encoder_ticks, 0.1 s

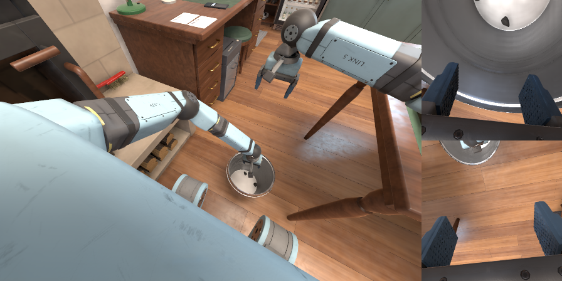R joints 86 9 -85 82 -95 94 -108, 608 42 744, 0 0 -100, 0 100 0, 94. L joints 61 3 -120 63 63 -39 85, 551 -21 283, 18 -15 -97, -5 99 -17, 75. Torso joints 5. Camera 129 33 1062, 48 26 -84, 47 -88 0
3024,2152,1083,2977,970,3115,821,94,2745,2086,677,2762,2761,1600,3013,75,5

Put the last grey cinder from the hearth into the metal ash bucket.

3024,2152,1083,2977,970,3116,821,94,2811,2128,678,2856,2778,1552,3028,94,5
